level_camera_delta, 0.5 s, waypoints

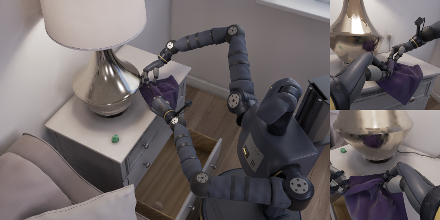R -63 1238 1252, -2 80 -59, -100 0 3, 0, tips 18 44 123, 26 53 126, 5 44 123, -7 95 124, -28 63 109. L -6 1223 1140, 2 60 80, 80 46 -37, 0, tips 14 -42 126, 25 -48 125, 6 -52 128, -10 -43 56, -22 -42 51. Camera 2007, 1 75 66, 100 -1 0

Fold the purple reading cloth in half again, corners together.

R511496505499469499500t501529484i492480491m499490493r500500500l500499499 L500500500t506462481i492517491m498522487r499501500l501501500
